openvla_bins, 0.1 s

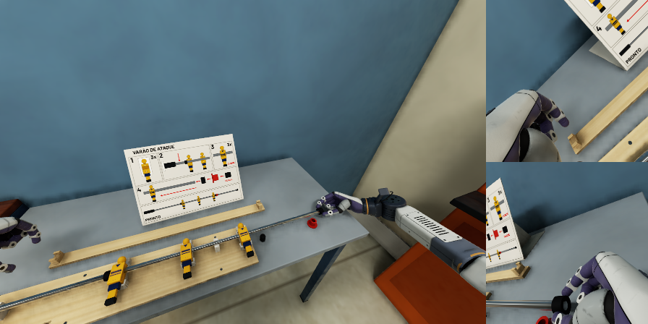R 316 189 645, -87 50 3, -29 -55 78, 10, tips 15 29 125, 15 66 126, 6 43 73, -10 41 65, -21 39 58. L -528 216 388, 0 82 57, 14 56 -81, 32, tips 15 -14 124, 15 -79 125, 6 -43 74, -10 -41 66, -21 -39 60. Base. Camera 573, 0 -82 -57

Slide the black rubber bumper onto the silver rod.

126 129 127 128 128 128 23 127 128 128 128 128 128 128 128 128 128 128 128 128 128 128 128 128 128 128 128 128 85 128 128 128 128 128 128 128 128 128 128 128 128 128 128 128 128 128 128
